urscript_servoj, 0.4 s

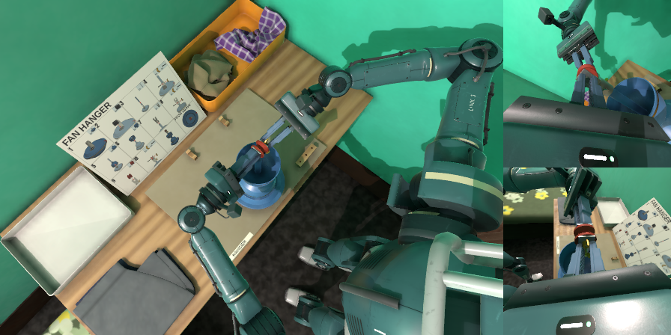R joints 96 97 -104 125 128 -35 -74, 407 -266 369, 50 71 -50, 87 -37 34, 12. L joints 44 -12 -34 63 101 -76 -141, 428 -215 370, -38 -92 0, -35 15 -92, 9. Torso joints 506. Base. Camera 347 18 1059, 10 -28 -95, -94 -34 0
servoj([1.6796, 1.6935, -1.8103, 2.1859, 2.2272, -0.6084, -1.2909]) # right
rq_move(228) # right
servoj([0.7690, -0.2173, -0.5914, 1.1001, 1.7681, -1.3243, -2.4646]) # left
rq_move(234) # left
set_torso([0.506])
set_base([0.000, 0.000, 0.0000])

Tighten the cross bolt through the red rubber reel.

servoj([1.6777, 1.6915, -1.8098, 2.1864, 2.2173, -0.5995, -1.2813]) # right
rq_move(255) # right
servoj([0.7672, -0.2168, -0.5941, 1.1055, 1.7672, -1.3217, -2.4489]) # left
rq_move(199) # left
